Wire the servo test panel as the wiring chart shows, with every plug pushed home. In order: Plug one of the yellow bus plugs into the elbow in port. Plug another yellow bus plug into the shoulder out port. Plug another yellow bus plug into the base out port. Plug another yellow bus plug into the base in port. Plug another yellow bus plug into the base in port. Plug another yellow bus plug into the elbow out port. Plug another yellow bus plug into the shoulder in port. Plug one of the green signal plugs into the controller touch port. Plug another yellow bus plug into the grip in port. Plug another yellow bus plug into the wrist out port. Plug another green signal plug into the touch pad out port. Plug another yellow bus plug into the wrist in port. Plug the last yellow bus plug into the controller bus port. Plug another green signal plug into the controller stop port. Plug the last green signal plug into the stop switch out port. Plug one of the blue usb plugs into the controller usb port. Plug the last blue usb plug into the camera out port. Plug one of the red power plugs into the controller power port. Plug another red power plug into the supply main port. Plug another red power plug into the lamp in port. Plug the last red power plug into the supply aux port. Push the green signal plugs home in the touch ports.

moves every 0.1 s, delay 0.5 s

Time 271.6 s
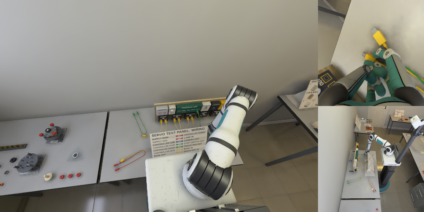C553 R632762372541589520409537520026t500532586i519493646m496490625r488515647l518506602e596606344

Ri483506492r511485490
Ri481508487r513484487
Rr514486488
Rr514487488
Ri483511488
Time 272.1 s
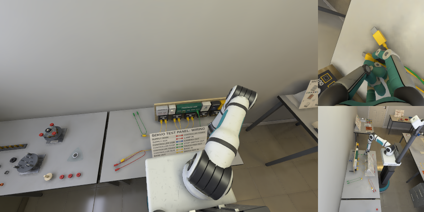C553 R632762372541589520409537520023t500533587i515495646m496490625r491512645l518506602e596606344

hold
hold
R500490499501498501500
R500480499502495501500
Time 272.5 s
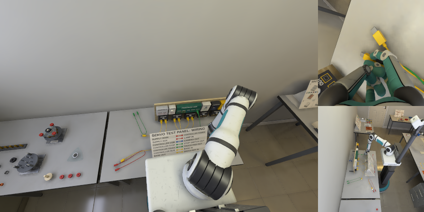C553 R632762372541589520409537520022t500532586i512492645m496490625r490508644l518506602e596606344

R500473501501488501500
R499471504500481501500
R498470510500476500500
R496472517501473499500
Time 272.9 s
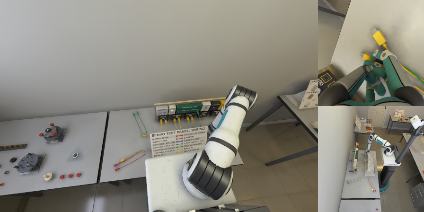C553 R631762371540589520409537520022t500533587i512492645m496490625r490508644l518506602e596606344

R491479523501472499500
R485486526500471498500
R480493527500471498500
R476498525500471498500
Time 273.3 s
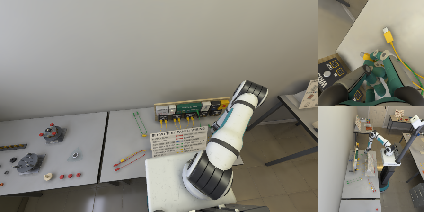C553 R631750373534589529406535500022t500532586i512492645m496490625r490508644l518506602e598596340

R473504521500471498500
R471508518499472498500
R471511515499475499500
R471512513499479500500
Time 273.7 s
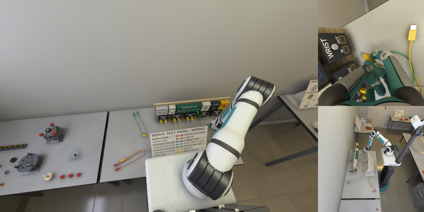C553 R626743385521589541416538461022t500533587i512492645m496490625r490508644l518506602e598589338

R475510510499487501500
R481507509500495502500
R490503505
R496500501
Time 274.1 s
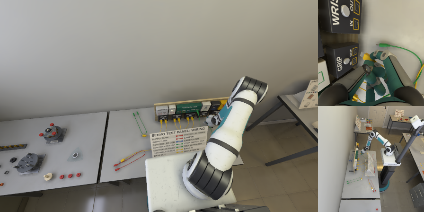C553 R614745394505589545441539430022t500532586i512492645m496490625r490508644l518506602e595591341

hold
hold
hold
hold
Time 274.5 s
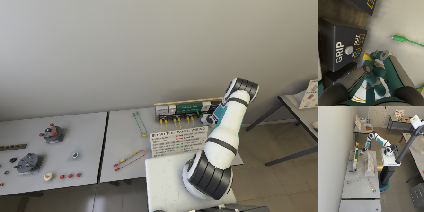C553 R605749399496589545452538421022t500532586i512492645m496490625r490508644l518506602e592596344

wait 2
R499499500
R499500502
R499500503
R499499502
R500499502
R500499502
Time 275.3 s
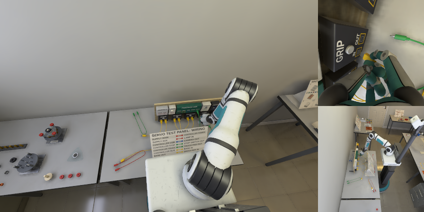C553 R604750399496589545452538421022t500532586i512492645m496490625r490508644l518506602e591596345

R499499502
R499499502
R499499501
R499498501
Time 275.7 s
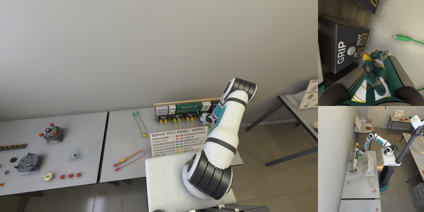C553 R604750400496589545452538421022t500533587i512492645m496490625r490508644l518506602e591597345

R500498502
R500498502
R499499502
R499499503
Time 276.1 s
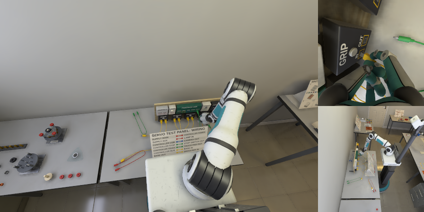C553 R604750402496589545452538421022t500532586i512493645m496490625r490508644l518506602e590597345

hold
R500498502500500500500
hold
hold
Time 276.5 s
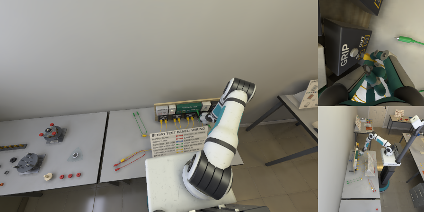C553 R604750402496589545452537421022t500533587i513493645m496490625r491509644l518506602e590597346

hold
R499500502
R499500503
R500500503
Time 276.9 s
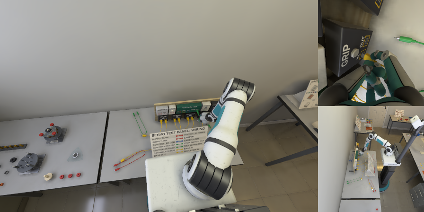C553 R604750403496590544452537421022t500532586i513494645m496490625r491510644l518506602e590597346

R500499504
R500498505
R499497505
R499498504
R499498505
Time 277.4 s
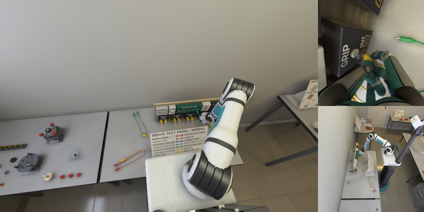C553 R603750403496590544452537421022t500533587i513494645m496490625r491510644l518506602e589597346

R499498506
R499498506
R499498507
R500498508
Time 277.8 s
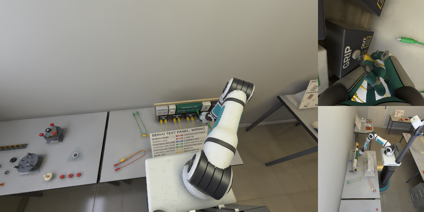C553 R604750404496590544452537421022t500532586i513495645m496490625r491511644l518506602e589598346

R500498508
R499498508
R499499508
hold
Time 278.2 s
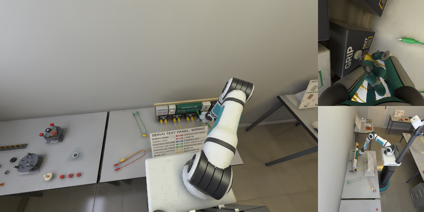C553 R603749405496590544451537421023t500533586i514496645m496490625r492512645l518506602e589597347

hold
hold
hold
R500498507
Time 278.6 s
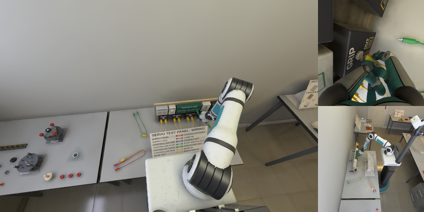C553 R603749406496590544451536421023t500532587i515498646m496490625r493514645l518506602e588597347

R500498508
R500498509
R500499507
hold
R500499507
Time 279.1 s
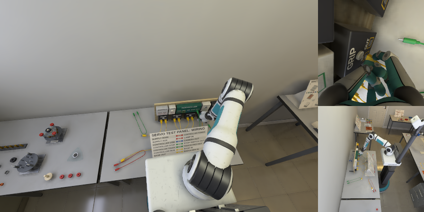C553 R603749406496590543452536420023t500533586i515498646m496490625r493514645l518506602e588598347

hold
hold
hold
hold
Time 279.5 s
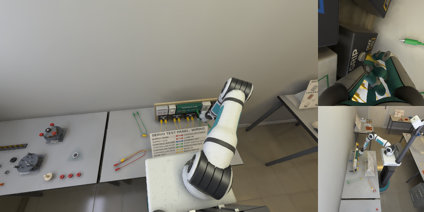C553 R603749407496590544452536420023t500532586i515498646m496490625r493514645l518506602e588598347

hold
R500499502
R501499497
R501499495
R500499494
R500498495
R500498496
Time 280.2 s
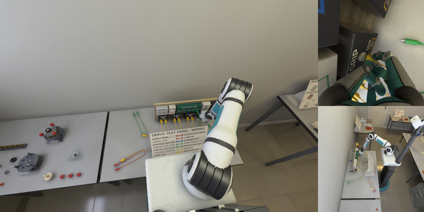C553 R603749407496590544452537420023t500533587i515498646m496490625r493514645l518506602e588598348

hold
hold
hold
Ri510497500r494508500
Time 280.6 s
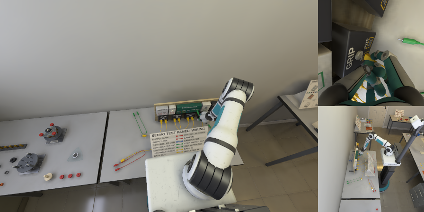C553 R603749404496590544452537421022t500532586i512494645m496490625r490509644l518506602e589597346

hold
Rr495509500
Ri508498500r496508500
Ri502501501r501502501
Ri499502501r503499502
Ri497503502r504498502
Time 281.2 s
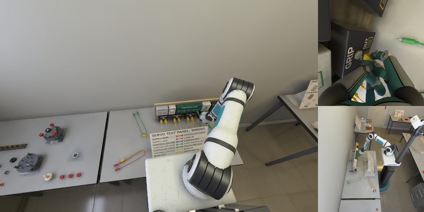C553 R604749404496589545452537421023t500533587i512493645m496490625r489509644l518506602e589597346

hold
Rr502499501
hold
hold
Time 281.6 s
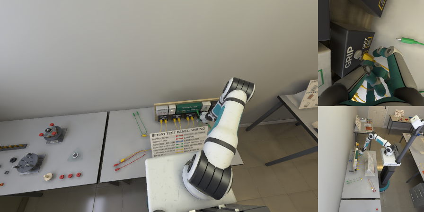C553 R604749404496589544452537421030t500532586i522491645m496490625r484519644l518506602e589597346

R503491494
R508482489501501499500
R518480486502508498500
R526484483502515499500
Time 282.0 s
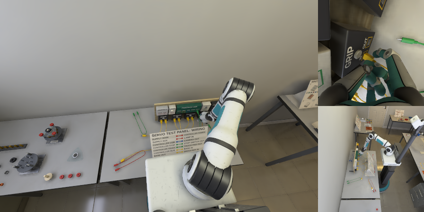C553 R604749404496590544452537421027t500533587i520493647m496490625r487517647l518506602e589597346

R529488482502522500500
R528492481502527501500
R523494478501529502500
R519495473501530502500
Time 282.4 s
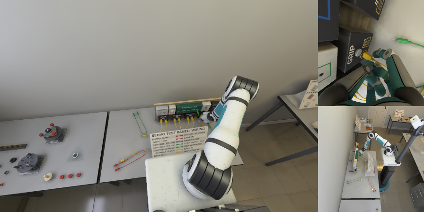C553 R606744401498589545450539422027t500532586i520494647m496490625r488517647l518506602e590593344

R516496471500530502500
R513498470500530502500
R510499470499530501500
R508500470499530500500
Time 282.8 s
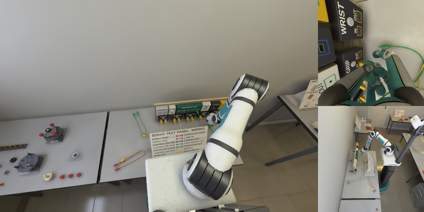C553 R619740394513588546426540445027t500533587i519494647m496490625r488516647l518506602e594588340

R507502472499530500500
R507505474499530500500
R506509478499530500500
R506512483499529499500
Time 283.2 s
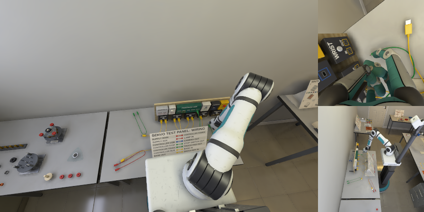C553 R626739381529588537409537484027t500532586i519494647m496490625r488516647l518506602e595585338

R504514488499527498500
R503514493500525498500
R501513495500520498500
R501511497500514498500
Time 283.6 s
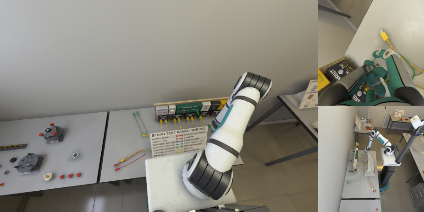C553 R630741369541589519410536525027t500533586i519494647m496490625r488516647l518506602e593585339

R500506498500508499500
hold
R500499499
hold
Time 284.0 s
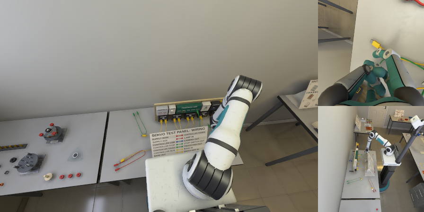C553 R633747364547588501427538557027t500532586i519494647m496490625r488516647l518506602e591592343

hold
R504506496
R508513492500501500500
R509520490
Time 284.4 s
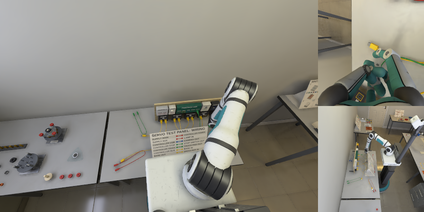C553 R633750363548588496434539564027t500533586i519494647m496490625r488516647l518506602e591596345

R508523492
R504521494500499499500
R501514498
R499507499
hold
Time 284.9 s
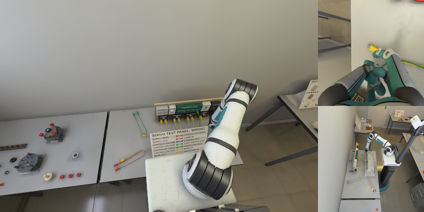C553 R635753362548588496434539564027t500532587i519494647m496490624r488516647l518506602e593599345

hold
R500499499r501501500
hold
hold
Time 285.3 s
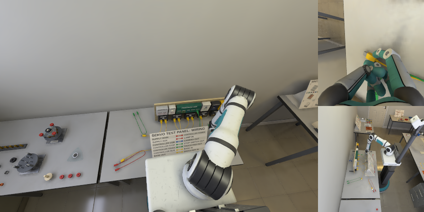C553 R637762360549587496434540564027t500532586i519494647m496490625r488516647l518506602e595607344

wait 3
R500498499r500501500
hold
hold
Rr500499500
hold
hold
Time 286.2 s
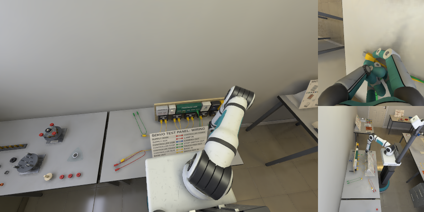C553 R637762360549587496434540564027t500532586i519494647m496490625r488516647l518506602e595608344

R498499498501497500500
R497500497501495500500
hold
R499499499
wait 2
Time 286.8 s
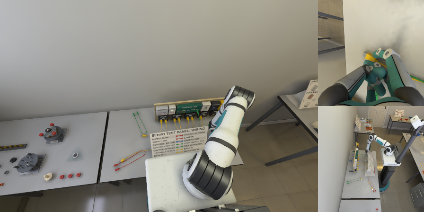C553 R637762360549587496434540564026t500532586i519494647m496490625r488516647l518506602e595608344

hold
Ri487504497r509488495
Ri483506492r510485492
Ri483506491r510485491
Ri481508487r513484487
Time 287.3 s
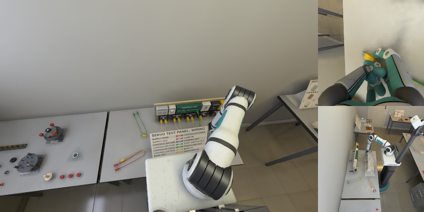C553 R636762359549587499431539561027t500533587i519494647m496490624r488516647l518506602e595607344

Rr514486487
hold
Ri483510488r514488488
hold
hold
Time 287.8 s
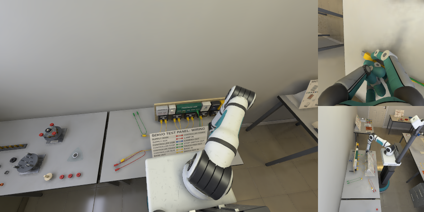C553 R636762359549587499431539561022t500532586i513493646m496490625r490509645l518506602e595607344

R500490498501497501500
R501480498501493502500
R508474497502487503500
R515474495502482504500
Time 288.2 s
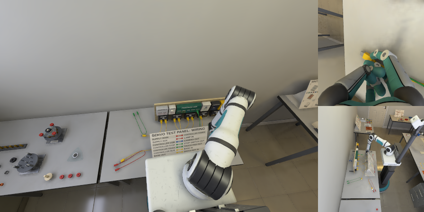C553 R636762359549587499431539561022t500533587i513492645m496490625r490508644l518506602e595607344

R526479491502481503500
R535485490502482501500
R541492489503483500500
R543496491503483499500
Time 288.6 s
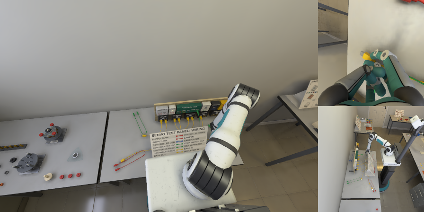C553 R637757359547588504426537556021t500532586i513492645m496490625r490508644l518506602e597603343

R542495499503482497500
R537491511503480495500
R523488526502477495500
R509486537501474495500
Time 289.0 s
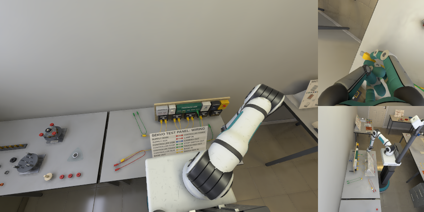C553 R649749357541589518412533534022t500533586i513492645m496490625r490508644l518506602e607593332

R497486542500473495500
R488487542500473495500
R482487540500473496500
R478487539500474497500
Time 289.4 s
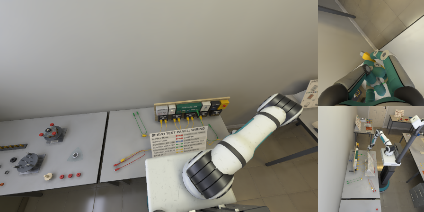C553 R666747359538587533407537510021t500532586i513492645m496490625r490508644l518506602e616595321

R475489536499474497500
R472491534499474497500
R472496533499474498500
R473503530498475499500
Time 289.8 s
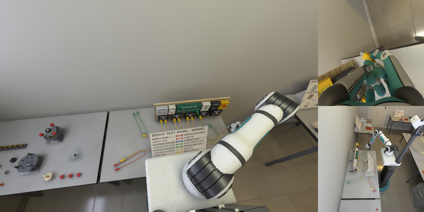C553 R664741378528584546414543473021t500532586i513492645m496490625r490508644l518506602e615595323

R479514521497478500500
R486523513496483500500
R493525506497490501500
R497521501498497501500
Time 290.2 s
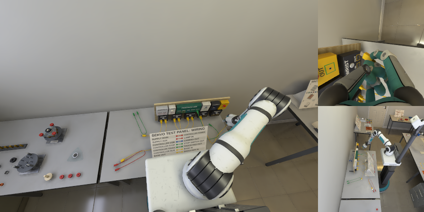C553 R653737394512584552433546442022t500533587i513492645m496490624r490508644l518506602e610594328

R499511499
R499503499
hold
hold
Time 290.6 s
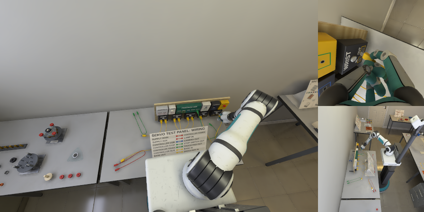C553 R645745403497587549453542422021t500532586i513492645m496490625r490508644l518506602e608603333

R500498499
hold
hold
hold
